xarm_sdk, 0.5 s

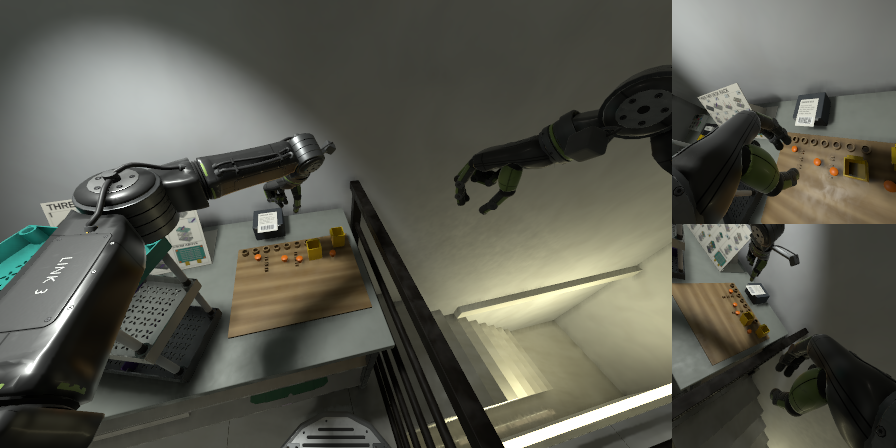R 454 -271 423, 0 0 -100, 76 64 0, 24, tips 15 27 124, 24 66 125, 6 67 125, -10 41 65, -21 40 59. L 621 135 284, 0 0 -100, -61 -79 0, 35, tips 15 -22 124, 24 -72 125, 6 -72 125, -10 -40 66, -22 -39 59. Base. Head 0 43. Camera 107 -2 690, 73 0 -68, 0 -100 0
right.set_servo_cartesian([453.5, -271.1, 422.6, 179.9, -0.2, 130.1])
right.set_gripper_position(213)
right.move_thumb(15.3, 27.4, 124.4)
right.move_index(23.8, 66.2, 125.4)
right.move_middle(6.0, 66.7, 124.9)
right.move_ring(-9.8, 40.7, 65.3)
right.move_little(-21.2, 39.5, 59.5)
left.set_servo_cartesian([621.1, 134.7, 283.6, 179.9, 0.0, -37.8])
left.set_gripper_position(308)
left.move_thumb(15.2, -22.0, 124.0)
left.move_index(23.7, -71.8, 125.1)
left.move_middle(6.4, -71.9, 125.5)
left.move_ring(-9.7, -40.4, 66.2)
left.move_little(-21.7, -39.3, 59.3)
base.move(0.0, 0.0, 0.0)
head.move(0.0, 42.9)

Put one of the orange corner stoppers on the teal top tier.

right.set_servo_cartesian([453.5, -271.0, 422.4, 179.9, -0.2, 130.1])
right.set_gripper_position(218)
right.move_thumb(15.4, 27.3, 124.4)
right.move_index(23.5, 67.1, 125.6)
right.move_middle(6.0, 66.8, 124.9)
right.move_ring(-9.8, 40.8, 64.9)
right.move_little(-20.9, 39.5, 59.4)
left.set_servo_cartesian([626.5, 135.2, 158.7, 180.0, -0.2, -37.9])
left.set_gripper_position(311)
left.move_thumb(15.4, -21.9, 124.0)
left.move_index(23.7, -71.9, 125.1)
left.move_middle(6.4, -72.0, 125.4)
left.move_ring(-9.7, -40.4, 66.3)
left.move_little(-21.8, -39.8, 58.6)
base.move(0.2, -0.1, 0.0)
head.move(0.1, 42.9)
